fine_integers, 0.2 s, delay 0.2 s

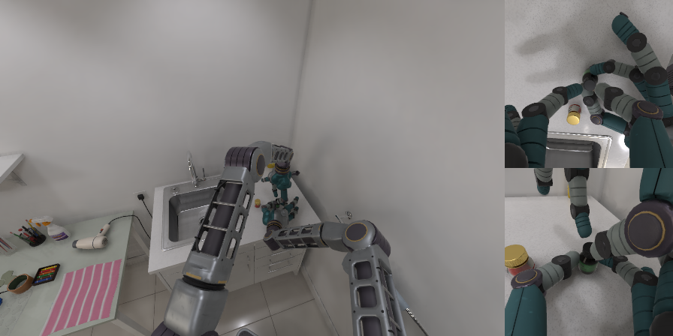R 868 288 36, 90 28 -34, 34 -93 13, 31, tips 0 -31 231, 37 125 232, 0 28 233, -37 124 232. L 877 292 94, 3 2 -100, -67 -74 -4, 23, tips 0 27 232, 37 -164 206, 0 -25 234, -37 -159 211. Camera 55 42 1058, 67 35 -65, 46 -89 0
86774,28761,3589,-24379,-5424,-17478,3118,0,-3117,23102,3685,12466,23187,0,2831,23335,-3685,12368,23248,87667,29185,9352,-29029,11127,-255,2312,0,2672,23180,3685,-16409,20642,0,-2470,23430,-3685,-15930,21106

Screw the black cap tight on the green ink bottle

86776,28764,3590,-24381,-5418,-17482,1664,0,-717,22209,3685,12421,23207,0,-646,21910,-3685,12380,23239,87695,29382,7953,-29029,11125,-259,279,0,1862,23171,3685,-16509,20642,0,-1680,23418,-3685,-16431,20605
